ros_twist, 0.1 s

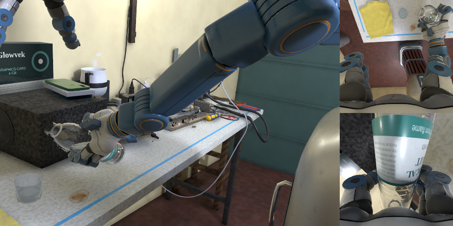R 645 91 102, 84 7 -54, -49 54 -69, 49, tips 0 -35 115, 14 36 117, -16 36 117. L 561 263 350, 0 0 -100, 0 -100 0, 115, tips 0 72 116, 15 -71 117, -15 -71 117. Camera 135 541 377, 50 -82 -27, -84 -54 8

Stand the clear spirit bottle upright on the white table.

right_twist: {linear: {x: -0.013, y: -0.146, z: 0.048}, angular: {x: 0.64, y: -0.21, z: -0.01}}
right_gripper: {position: 0.034}
right_thumb: {thumb_x: 0.000, thumb_y: 0.000, thumb_z: 0.000}
right_index: {index_x: 0.000, index_y: 0.000, index_z: 0.000}
right_middle: {middle_x: 0.000, middle_y: 0.000, middle_z: 0.000}
left_twist: {linear: {x: 0.000, y: 0.000, z: 0.000}, angular: {x: 0.00, y: 0.00, z: 0.00}}
left_gripper: {position: 0.115}
left_thumb: {thumb_x: 0.000, thumb_y: 0.000, thumb_z: 0.000}
left_index: {index_x: 0.000, index_y: 0.000, index_z: 0.000}
left_middle: {middle_x: 0.000, middle_y: 0.000, middle_z: 0.000}
